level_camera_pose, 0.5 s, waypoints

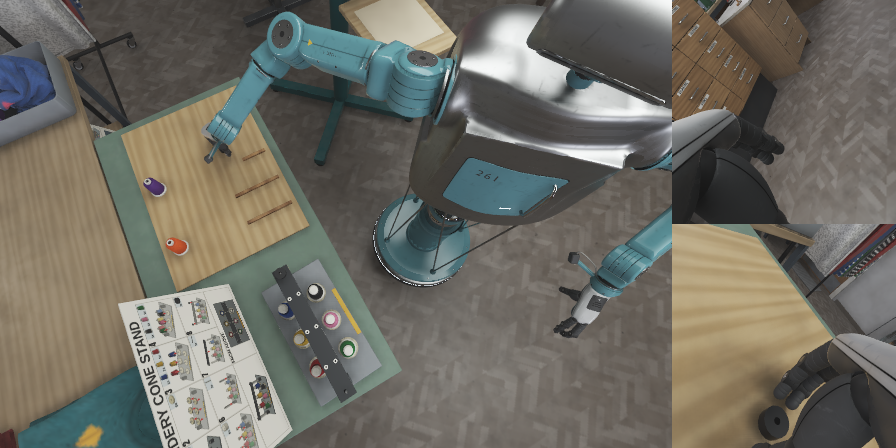R -399 900 554, 0 100 0, -73 0 68, 44, tips 15 17 124, 21 76 125, 4 76 125. L 610 942 42, 0 100 0, 28 0 96, 96, tips 15 12 123, 21 -106 124, 4 -106 125. Base. Camera 928, -3 95 31, 100 3 0
R400725388500600500427500568044t500500500i500500500m500500500 L652736260500600500528500596096t500500500i500500500m500500500 B500500500

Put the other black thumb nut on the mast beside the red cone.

R400725389500600500427500568019t500513500i500486500m500486500
